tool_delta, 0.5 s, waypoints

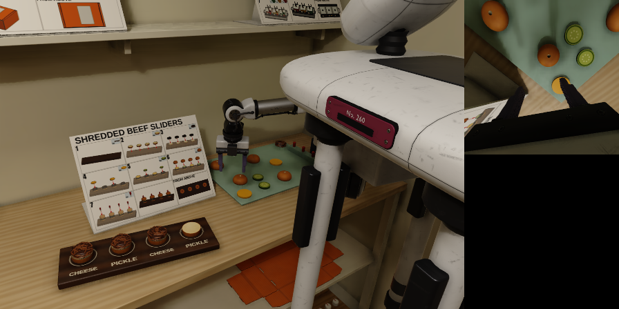R 12 579 1088, 1 100 9, 100 0 -6, 71. Base. Camera 673, 1 43 90, 100 -2 0

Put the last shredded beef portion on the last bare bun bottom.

R633573512498506509498
